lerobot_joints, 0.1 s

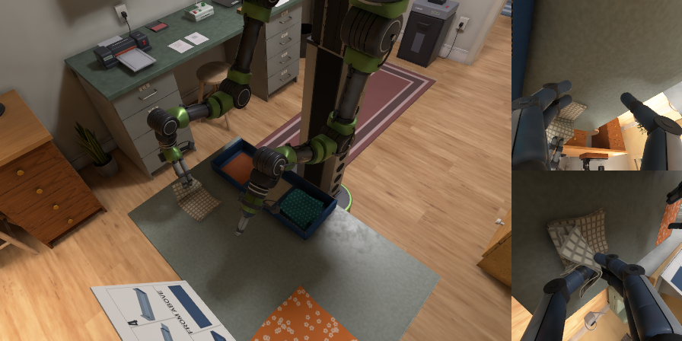R joints -10 24 88 -2 -106 -78, 619 -32 95, 11 61 -79, -2 79 61, 0, tips 0 -8 147, 12 4 148, -12 5 148. L joints 0 3 116 -11 -71 -141, 573 232 101, 26 -24 -94, 82 56 8, 70, tips 0 44 145, 12 -43 147, -12 -43 147. Torso joints 625. Base. Camera 828 678 950, -38 -52 -77, -75 65 -7
{"right_j1.pos": -9.6, "right_j2.pos": 23.9, "right_j3.pos": 87.6, "right_j4.pos": -2.3, "right_j5.pos": -106.3, "right_j6.pos": -78.2, "right_grip.pos": 0, "right_thumb_x.pos": 0.0, "right_thumb_y.pos": -7.7, "right_thumb_z.pos": 146.9, "right_index_x.pos": 11.5, "right_index_y.pos": 4.2, "right_index_z.pos": 148.2, "right_middle_x.pos": -11.5, "right_middle_y.pos": 4.9, "right_middle_z.pos": 147.6, "left_j1.pos": 0.3, "left_j2.pos": 2.9, "left_j3.pos": 116.0, "left_j4.pos": -11.4, "left_j5.pos": -71.5, "left_j6.pos": -140.8, "left_grip.pos": 56, "left_thumb_x.pos": 0.0, "left_thumb_y.pos": 43.9, "left_thumb_z.pos": 145.0, "left_index_x.pos": 11.5, "left_index_y.pos": -43.2, "left_index_z.pos": 146.9, "left_middle_x.pos": -11.5, "left_middle_y.pos": -43.2, "left_middle_z.pos": 146.7, "t1.pos": 624.9, "forward.pos": 0.0, "left.pos": 0.0, "turn_left.pos": 0.0}

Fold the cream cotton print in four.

{"right_j1.pos": -13.8, "right_j2.pos": 24.7, "right_j3.pos": 87.2, "right_j4.pos": -8.5, "right_j5.pos": -107.4, "right_j6.pos": -76.3, "right_grip.pos": 0, "right_thumb_x.pos": 0.0, "right_thumb_y.pos": 3.7, "right_thumb_z.pos": 141.8, "right_index_x.pos": 11.5, "right_index_y.pos": -6.2, "right_index_z.pos": 144.1, "right_middle_x.pos": -11.5, "right_middle_y.pos": -3.4, "right_middle_z.pos": 144.1, "left_j1.pos": 0.6, "left_j2.pos": 2.0, "left_j3.pos": 116.9, "left_j4.pos": -10.4, "left_j5.pos": -71.3, "left_j6.pos": -141.9, "left_grip.pos": 56, "left_thumb_x.pos": 0.0, "left_thumb_y.pos": 43.9, "left_thumb_z.pos": 144.9, "left_index_x.pos": 11.5, "left_index_y.pos": -43.1, "left_index_z.pos": 146.9, "left_middle_x.pos": -11.5, "left_middle_y.pos": -43.8, "left_middle_z.pos": 146.5, "t1.pos": 624.9, "forward.pos": 0.0, "left.pos": 0.2, "turn_left.pos": 0.0}
